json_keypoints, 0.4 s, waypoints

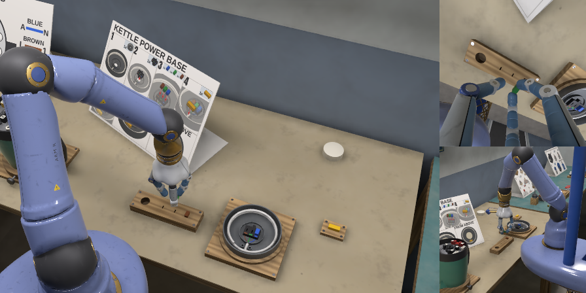R 396 -17 92, 0 0 -100, 10 -100 0, 21, tips 0 -23 147, 14 8 147, -15 8 147. Base. Camera -231 -458 1117, 60 30 -74, 45 -89 1
{"arm": {"points": [396.1, -17.4, 212.3, 394.2, 3.4, 92.3, 398.2, -37.9, 92.3], "thumb": [0.0, -23.5, 146.8], "index": [13.7, 8.3, 146.8], "middle": [-14.7, 8.0, 146.9]}, "base": [0.0, 0.0, 0.000]}

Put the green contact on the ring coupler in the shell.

{"arm": {"points": [418.4, -173.6, 214.1, 417.3, -160.7, 94.1, 419.8, -187.2, 94.2], "thumb": [0.0, -23.7, 146.8], "index": [9.6, 8.1, 145.3], "middle": [-10.4, 7.3, 145.6]}}
